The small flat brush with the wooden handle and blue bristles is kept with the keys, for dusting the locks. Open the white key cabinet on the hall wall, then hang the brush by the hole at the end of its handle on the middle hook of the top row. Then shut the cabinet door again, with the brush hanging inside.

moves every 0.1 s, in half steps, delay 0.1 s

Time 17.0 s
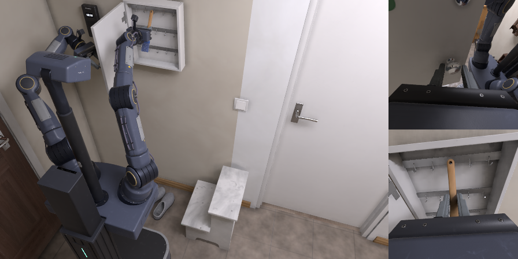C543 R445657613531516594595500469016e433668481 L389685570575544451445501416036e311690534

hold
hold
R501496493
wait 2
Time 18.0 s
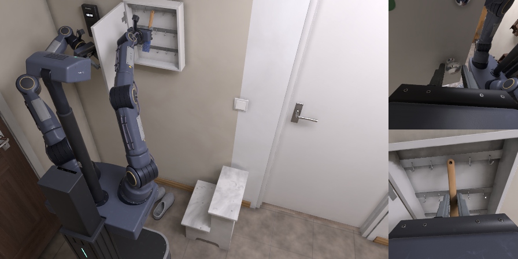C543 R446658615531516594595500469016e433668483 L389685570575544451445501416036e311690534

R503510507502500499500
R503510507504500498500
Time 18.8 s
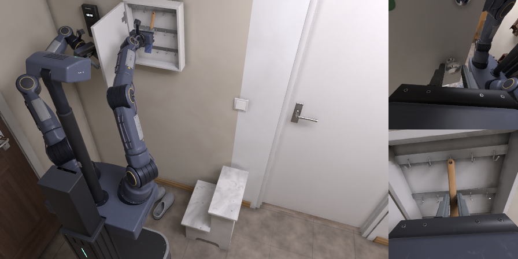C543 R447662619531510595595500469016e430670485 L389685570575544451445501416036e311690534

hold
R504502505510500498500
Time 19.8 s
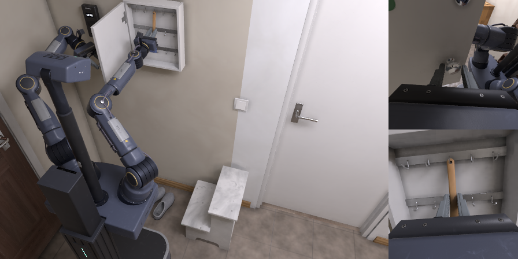C543 R450665626530477592595500469016e400693500 L389685570575545451445501417036e311690535

R503496497505500498500e494528520
Re501508508
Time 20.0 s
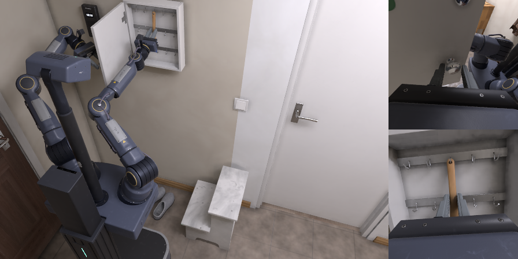C543 R449665627529473592595500469016e397701505 L389685570575544451445501416036e311690534

hold
hold
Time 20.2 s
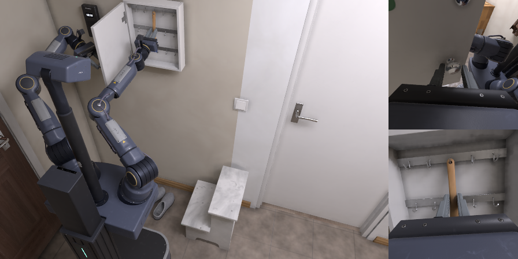C543 R450665626529472591595500469016e396702505 L389685570575544451445501416036e311690534

R500498496500500500525
hold
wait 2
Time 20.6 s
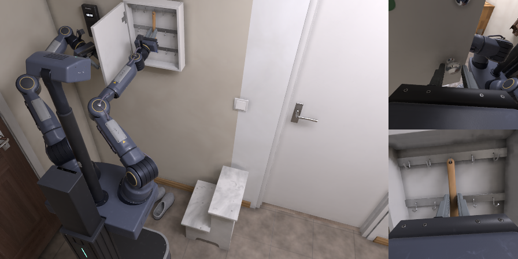C543 R450665627529472591595499469016e396702505 L389685570575544451445501416036e311690534

hold
hold
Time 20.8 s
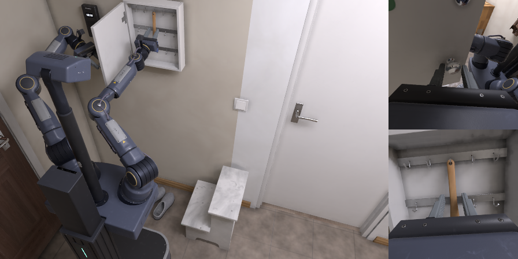C543 R450665626529472591595499469041e396702505 L389685570575544451445501416036e311690534

hold
hold
R498502477499506503540
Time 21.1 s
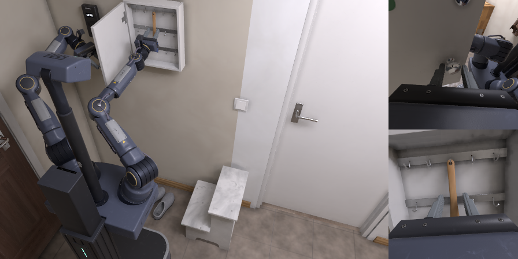C543 R450665627529472591595499469041e396702505 L389685570575544451445501416036e311690534

R495506459497510503540
R489510435495516504540
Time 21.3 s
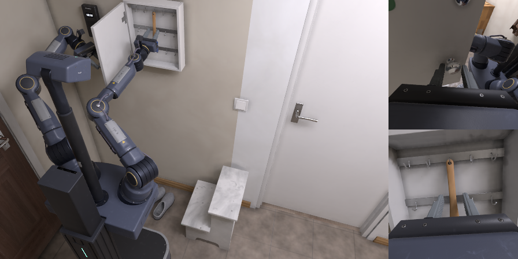C543 R449666624532473591594500467041e395702504 L389685570575544451445501416036e311690534

R489516417494522505540
R498520402492526506540
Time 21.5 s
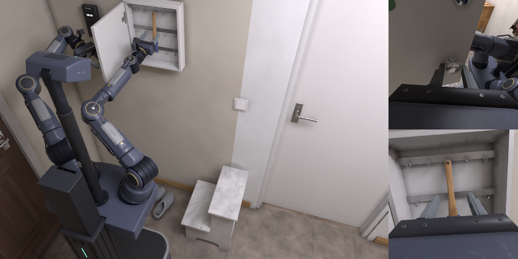C543 R448667619536475590593501463061e391700498 L389685570575544451445501416036e311690534

R518524398490528507534
R544526402490524507500
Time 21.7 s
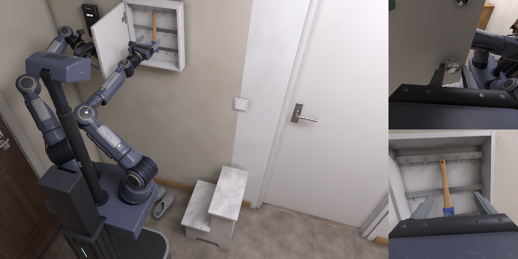C543 R448669610545478587589501454090e386699490 L389685570575545451445501416036e311690535

R566524413494520505500
R583522426495516504500
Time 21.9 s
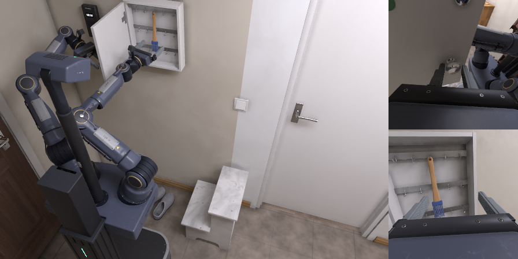C543 R453673597554483582584501445110e384697482 L389685570575545451445501416036e311690535

R588522432495514504500 L506500489499498503500
R591522435495514504500 L531500482499486503500
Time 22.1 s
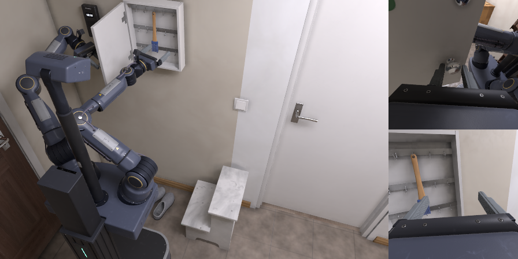C543 R462675590559485580581501441110e383696479 L389685570575545451445501416036e311690535

R591522435497514503500 L559500476499472503500
R593522434497512503500 L580500473499464503500
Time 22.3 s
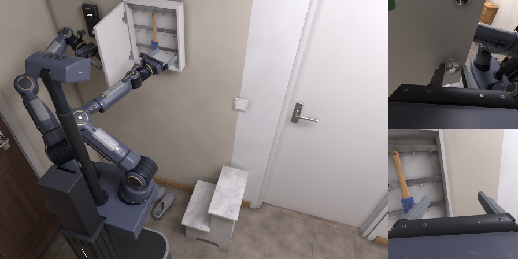C543 R472678584563487577578501437110e384695479 L393685568578544457451501413036e311689532

R590522438495512504500e520484511 L585500480499462503500
R592522437495512504500e525480511 L587500485499462503500
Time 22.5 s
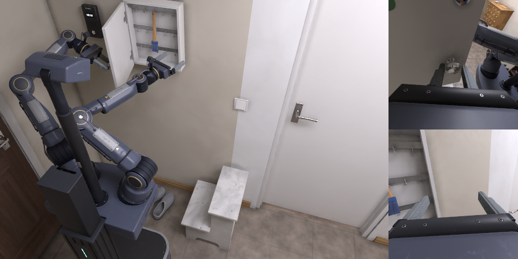C543 R481680577566489574575501434110e385694480 L402685567584545468464501407036e310685526

R590520438497512503500e525482517 L586500492499462503500
R591522435496512502500 L590500499498460501500
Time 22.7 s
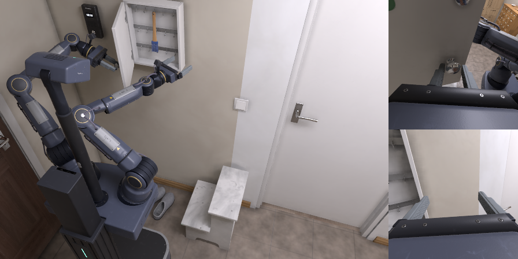C543 R491683571569491572572501430110e387692481 L411685566587545480477501403036e311681520

R591522435495512502500 L590500506498460501500
R590524438495512504500 L587502514498462501500
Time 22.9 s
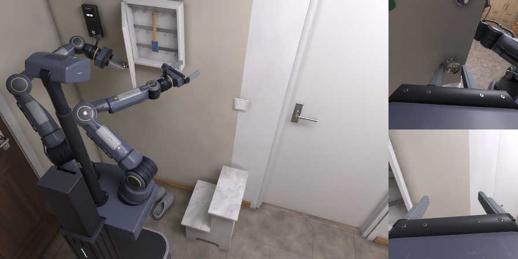C543 R498684566572492569570501428110e390690483 L418685566589545490488501401036e314677516

R590522438497512503500 L585502519498462501500
R590522436497512503500 L584502526498462501500
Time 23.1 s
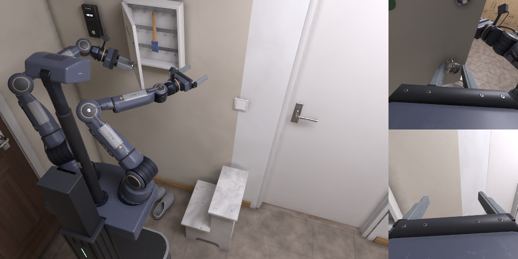C543 R510688558575495565566500424110e394688486 L430685569589545506507500400036e318675515

R583522441497512503500 L580502532500462500500
R551512462496508502500 L576502538500464500500
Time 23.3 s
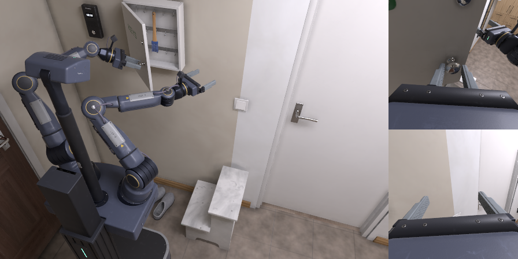C543 R520690551578497562562500422110e399686490 L438685572587545519522500402036e323673516

R518504486498504501500 L575502545500464500500
L571502551500464500500
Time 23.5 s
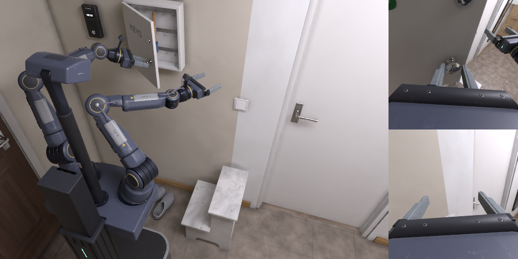C543 R524691549580498560560500420110e402685492 L444685575584545529532500405036e329672517

L569502557502464499500
L562502560504466494500
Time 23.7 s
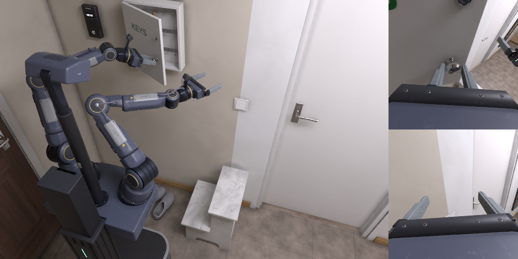C543 R524691548580498560560500420110e402685492 L453685582578545544549500413036e337671519

R499498498 L556500561509468490500
L549500561511470486500
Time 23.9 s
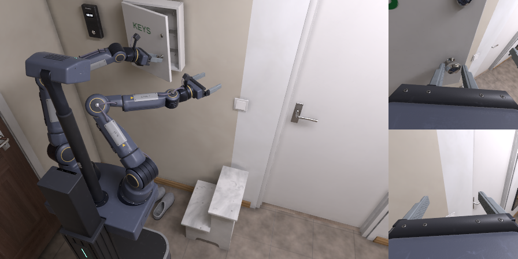C543 R524691548580498560560500420110e402685492 L458685587573543552558500419036e346670520

L543500562512472488500
L533500555511476491500
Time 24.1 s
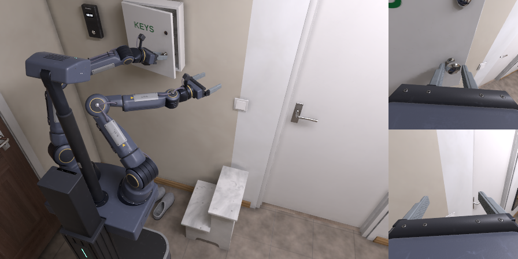C543 R524691548580498560560500420110e402685492 L465685595567536565570499429036e354670520

L525500546510480493500
L517500534509486496500e544512505
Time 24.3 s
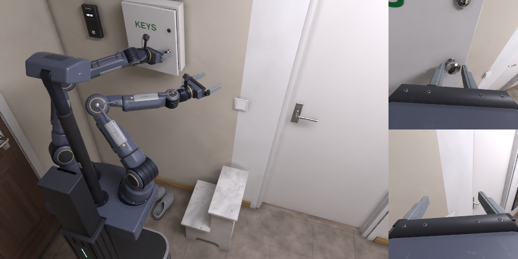C543 R524691548580498560560500420110e402685492 L468685601561531573577499436036e362670519

L511500524507490497500e529510507
L505500511
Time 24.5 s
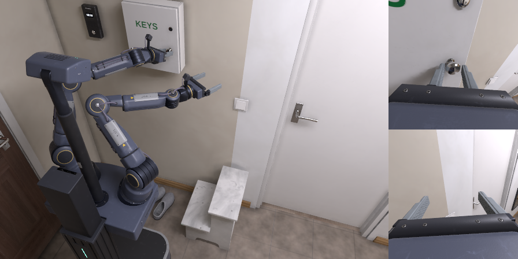C543 R524691549580498560560500420110e402685492 L470685604557528577580499440036e368671519

hold
hold
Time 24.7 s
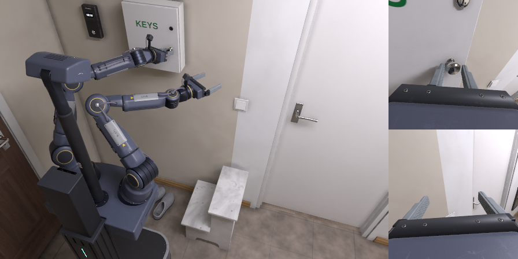C543 R524691548580498560560500420110e402685492 L470685605557527578581499441036e369672519

L500500500501500502500
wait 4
R498500501
R496500502
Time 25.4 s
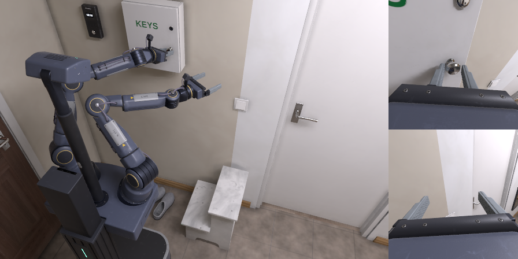C543 R524691548580498560560500420110e402685492 L470685605556528578581499442036e369672519

hold
hold
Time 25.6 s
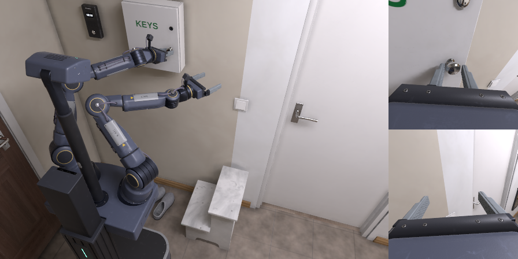C543 R524692549580498560560500420110e402686492 L470685605556528578581499442036e369672519

R499498498
hold
L499500498501502502524
hold
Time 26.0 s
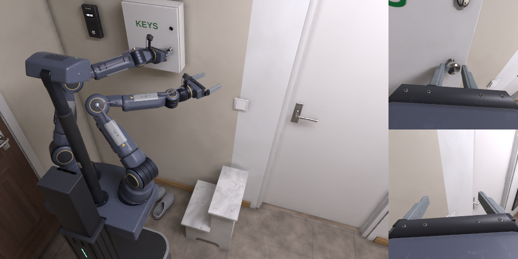C543 R524691549580498560560500420110e402686492 L470685605556528578581499441036e369672519

hold
hold
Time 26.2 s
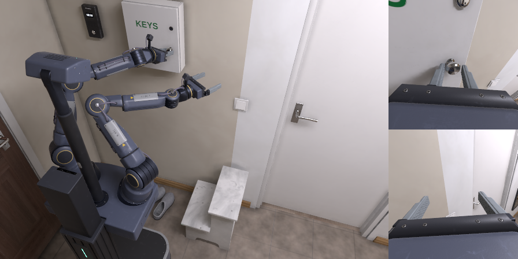C543 R524691549580498560560500420110e402686492 L470685605556528578581499441043e369672519

hold
L500494496502500499500
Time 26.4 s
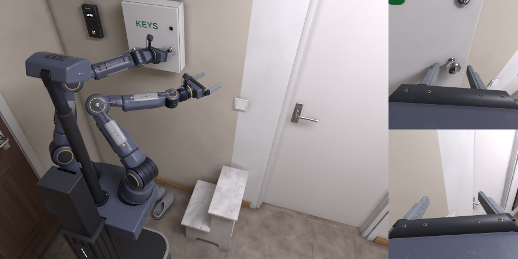C543 R524692549580498560560500420110e402686492 L470685605557528577581500441060e369672520

hold
hold
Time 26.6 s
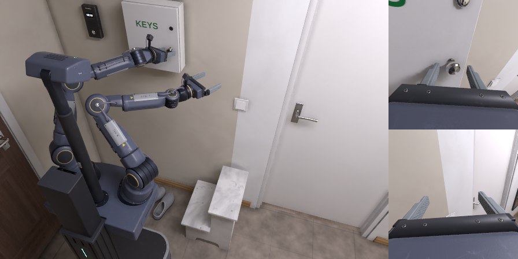C543 R524691549580498560560500420110e402685492 L470685605557527578581500441060e369672520

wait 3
L500498496
hold
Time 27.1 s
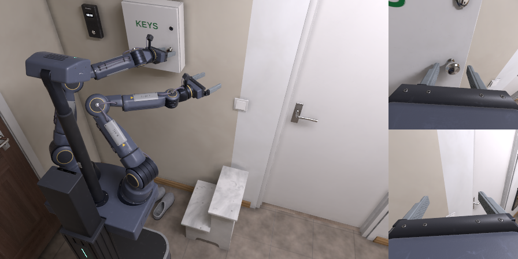C543 R524691549580498560560500420110e402685492 L470685605557527578581500441060e369672519

hold
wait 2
Le498504510
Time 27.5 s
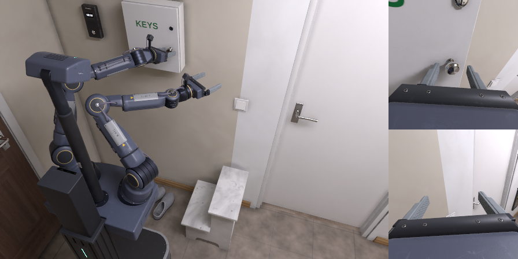C543 R524691549580498560560500420110e402685492 L470685605557527578581500441060e370672519

Le495506518
L496496495
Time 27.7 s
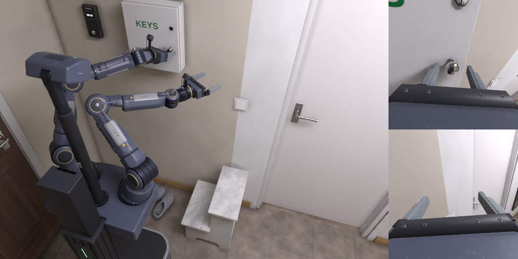C543 R524691549580498560560500420110e402686492 L470685605557527578581500441060e369672520

L483490477
L467484451504498498500
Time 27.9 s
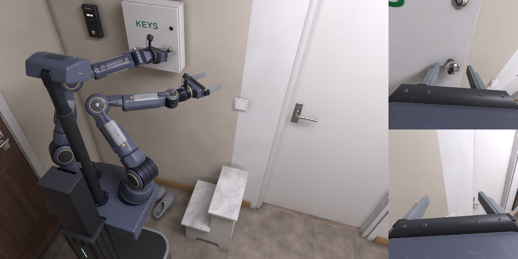C543 R524691549580498560560500420110e402685492 L470685605557527578581500441060e368673521

L461486437509488496500
L464492433516478493500
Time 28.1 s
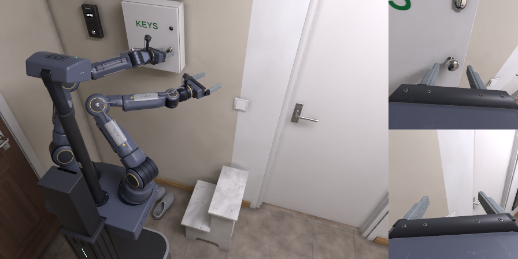C543 R524692549580498560560500420110e402685492 L467683600556526578581500442060e365670517

L470498439520474491500
L475500448521472488500
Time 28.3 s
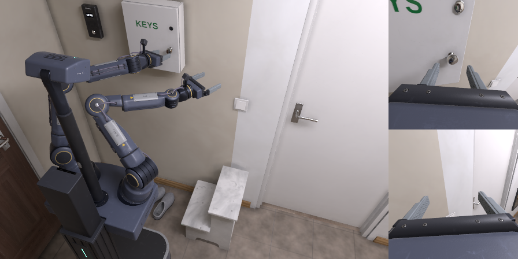C543 R524691549580498560560500420110e402686492 L463683593551520584585501448060e363667510

L475500450523470488500
L478498451521472488500
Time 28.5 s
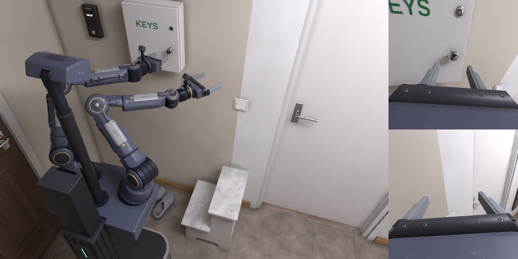C543 R524691549580498560560500420110e402686492 L460683587543512589590501457060e363666505

L486498464515482493500
L493500485
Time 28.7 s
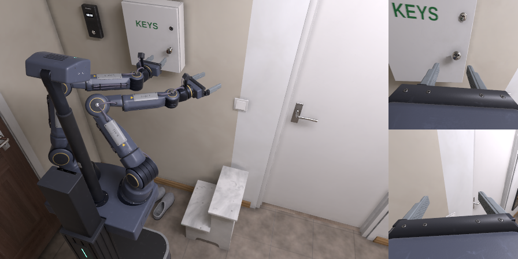C543 R524691549580498560560500420110e402686492 L458683582534503594594500466060e365665502

L497500499502498499500
hold
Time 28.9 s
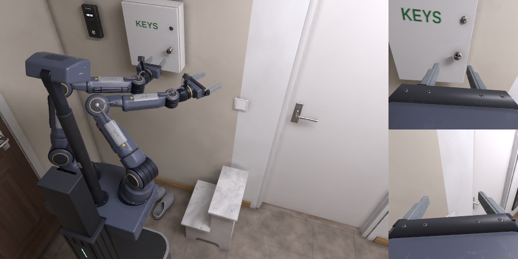C543 R524691549580498560560500420110e402686492 L457683581531500595595500469060e366665501

hold
L498498496
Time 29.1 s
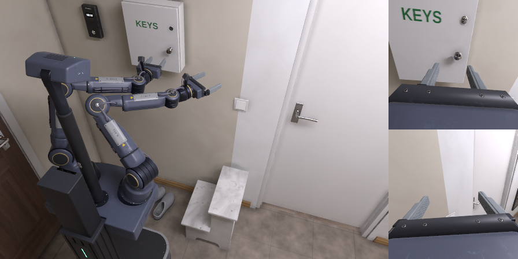C543 R524692549580498560560500420110e402686492 L458683581531500595595500469060e367665501

hold
hold
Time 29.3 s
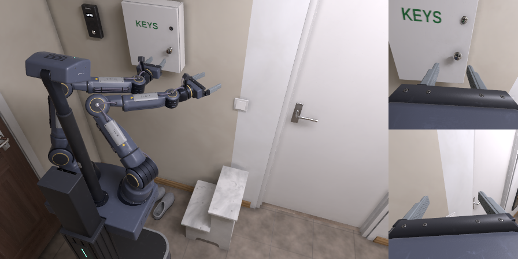C543 R524691549580498560560500420110e402686492 L458683581531500595595500469060e367665501

hold
hold
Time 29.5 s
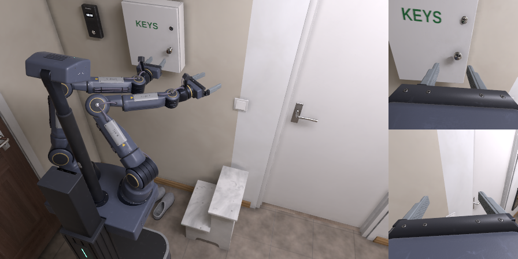C543 R524691549580498560560500420110e402686492 L458683581531500595595500469060e367665501

hold
hold
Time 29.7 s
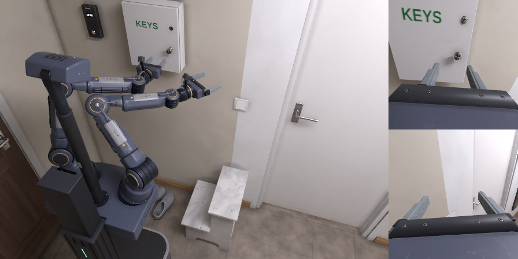C543 R524691549580498560560500420110e402686492 L458683581531500595595500469060e367665501

done
